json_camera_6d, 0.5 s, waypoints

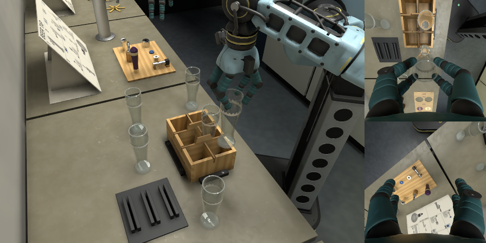R -74 -403 1052, 0 74 67, -21 66 -73, 112, tips 19 -66 131, 19 66 131, -19 66 131, -19 -66 131. L 116 -56 675, 1 74 67, 93 -26 27, 31, tips 19 23 131, 19 -24 131, -19 -23 131, -19 22 130. Camera 1486, 0 -74 -67
{"right": {"position": [-0.074, -0.403, 1.052], "rotation": [0.978, 0.139, -0.156, -0.209, 0.656, -0.725], "gripper": 0.112, "thumb": [0.019, -0.066, 0.131], "index": [0.019, 0.066, 0.131], "middle": [-0.019, 0.066, 0.131], "ring": [-0.019, -0.066, 0.131]}, "left": {"position": [0.116, -0.056, 0.675], "rotation": [-0.375, -0.619, 0.690, 0.927, -0.256, 0.274], "gripper": 0.031, "thumb": [0.019, 0.023, 0.131], "index": [0.019, -0.024, 0.131], "middle": [-0.019, -0.023, 0.131], "ring": [-0.019, 0.022, 0.130]}}

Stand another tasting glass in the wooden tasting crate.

{"right": {"position": [-0.074, -0.402, 1.053], "rotation": [0.978, 0.139, -0.158, -0.211, 0.655, -0.726], "gripper": 0.112, "thumb": [0.019, -0.066, 0.131], "index": [0.019, 0.066, 0.131], "middle": [-0.019, 0.066, 0.131], "ring": [-0.019, -0.066, 0.131]}, "left": {"position": [0.104, -0.037, 0.737], "rotation": [-0.375, -0.625, 0.685, 0.927, -0.258, 0.272], "gripper": 0.016, "thumb": [0.019, 0.012, 0.127], "index": [0.019, -0.006, 0.126], "middle": [-0.019, -0.006, 0.126], "ring": [-0.019, 0.006, 0.125]}}
